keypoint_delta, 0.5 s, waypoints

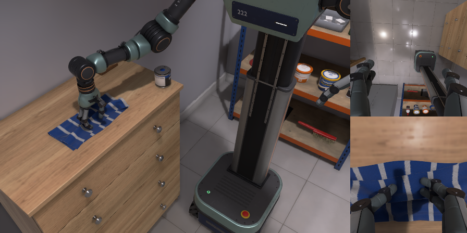R -322 835 875, 0 100 -2, -59 -2 -81, 45, tips 0 -32 145, 12 31 147, -12 30 146. L 396 477 513, 0 100 0, -80 0 60, 126, tips 0 75 145, 12 -74 147, -12 -74 147. Camera 854, -1 68 73, 100 1 0

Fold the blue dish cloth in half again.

R501504499489500488510502517t500509500i500489500m500491500 L500500500
